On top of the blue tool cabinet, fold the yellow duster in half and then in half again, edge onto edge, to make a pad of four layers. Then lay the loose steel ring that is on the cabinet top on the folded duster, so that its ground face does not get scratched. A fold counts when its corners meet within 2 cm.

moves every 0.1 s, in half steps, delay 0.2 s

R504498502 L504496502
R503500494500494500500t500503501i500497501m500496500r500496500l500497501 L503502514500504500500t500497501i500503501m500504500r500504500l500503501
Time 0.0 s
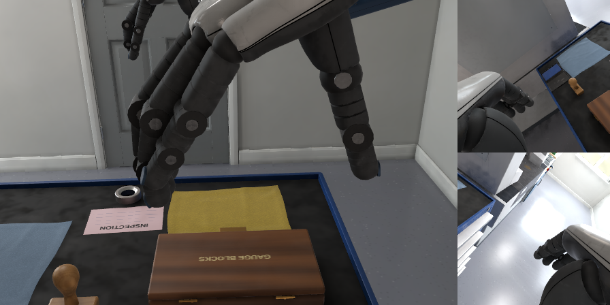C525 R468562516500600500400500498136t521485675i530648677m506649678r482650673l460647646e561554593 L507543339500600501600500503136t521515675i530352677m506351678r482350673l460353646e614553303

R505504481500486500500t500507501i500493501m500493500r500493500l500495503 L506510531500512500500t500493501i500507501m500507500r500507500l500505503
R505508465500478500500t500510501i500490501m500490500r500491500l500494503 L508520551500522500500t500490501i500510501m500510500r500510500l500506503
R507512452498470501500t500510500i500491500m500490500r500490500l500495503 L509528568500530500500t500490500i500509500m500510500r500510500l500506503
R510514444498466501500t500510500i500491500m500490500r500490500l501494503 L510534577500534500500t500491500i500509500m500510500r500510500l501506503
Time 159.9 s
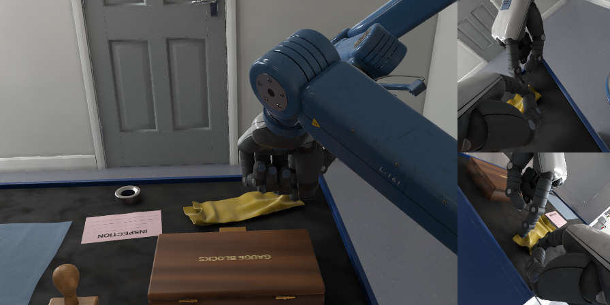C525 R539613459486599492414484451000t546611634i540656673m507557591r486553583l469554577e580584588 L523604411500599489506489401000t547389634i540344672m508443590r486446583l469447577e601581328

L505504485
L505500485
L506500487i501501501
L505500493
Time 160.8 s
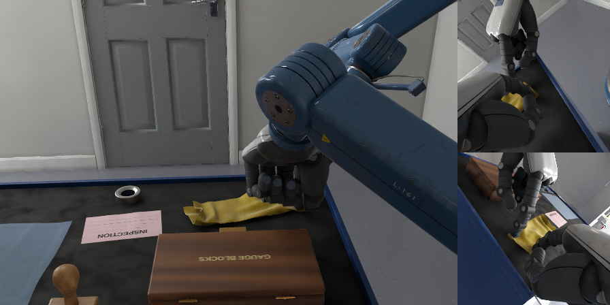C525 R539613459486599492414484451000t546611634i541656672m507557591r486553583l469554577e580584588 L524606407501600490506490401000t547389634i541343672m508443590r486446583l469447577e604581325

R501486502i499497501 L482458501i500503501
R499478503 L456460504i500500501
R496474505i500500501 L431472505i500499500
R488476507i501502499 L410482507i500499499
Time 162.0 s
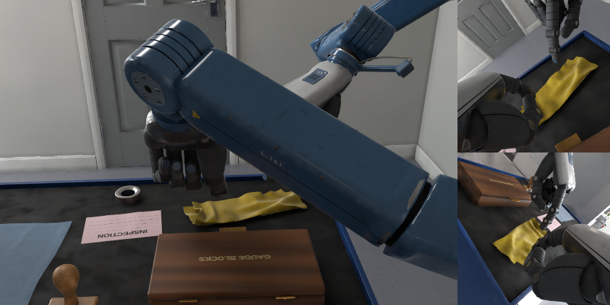C525 R533605461488599494414486451000t546611634i541656672m507557591r486553583l469554577e575580588 L486600409502599490506490401000t547389634i541344672m508443590r486446583l469447577e576572343

hold
L503498501
hold
R505500502
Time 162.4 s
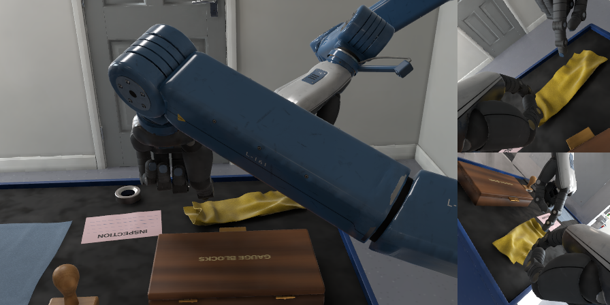C525 R533605461488599493414486451000t546611634i541656672m507557591r486553583l469554577e575580588 L484601409501599490506490401000t547389634i541344672m508443590r486446583l469447577e575572345

R515512503 L502506503
R526524506e515508510 L503512505
R526528506 L504516507
R515524503 L501514506
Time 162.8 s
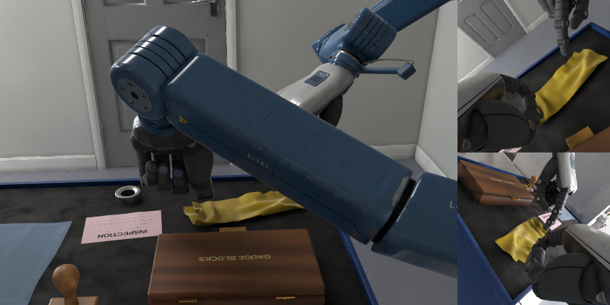C525 R536608461488599494414486451000t546611634i541656672m507557591r486553583l469554577e577581589 L484602409501599490506490401000t547389634i541344672m508443590r486446583l469447577e575573345

R510522501 L501514506
R504520500 L500512504
R503512501 L496506500
L488500495
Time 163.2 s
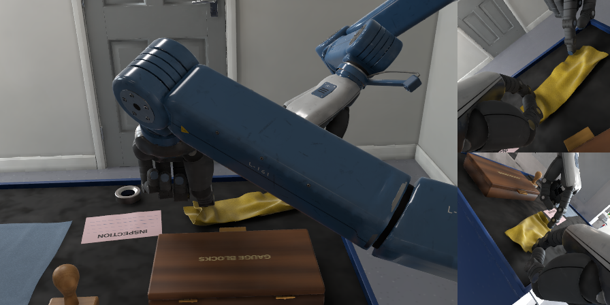C525 R538613461487599493414485451000t546611634i541658672m507557591r486553583l469554577e580583590 L484606410501599490506490401000t547389634i541344672m508443590r486446583l469447577e576574346

Ri500497501 L484500495
Ri500496501 L484500495
Ri500495501 L486498496i499500501
R501504502i499495502 L489498497
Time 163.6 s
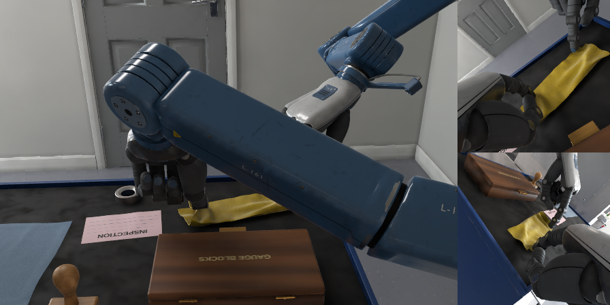C525 R538613461486599492414484451000t546611634i541659671m507557591r486553583l469554577e581584590 L480606409501600490506490401000t547389634i542343672m508443590r486446583l469447577e574573347

Ri499495502 L495498498
Ri499494502 Li498502501
Ri499494502 Li498503501
Ri499494503
